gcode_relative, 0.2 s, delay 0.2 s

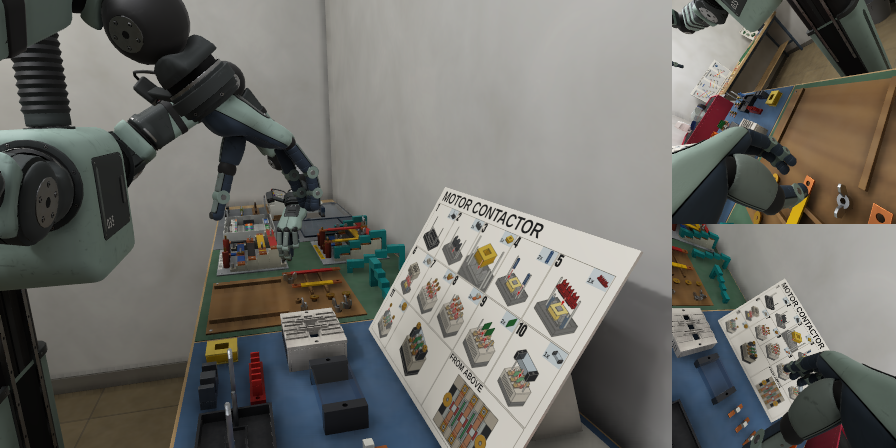R 369 -295 304, -1 0 -100, 95 30 -1, 81, tips 13 -10 103, 18 89 104, 3 90 105, -11 90 102. L 420 248 81, 0 -3 -100, 35 94 -3, 20, tips 13 -23 105, 19 -55 105, 6 -56 105, -8 -33 56. Base. Camera 367 -780 394, 16 96 -23, 98 -17 -4

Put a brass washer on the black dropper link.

T1 G91 G1 X0.0 Y-0.3 Z-0.1
T2 G91 G1 X14.9 Y-33.7 Z-11.1 A-0.3 B0.1 C-2.4 S20.0
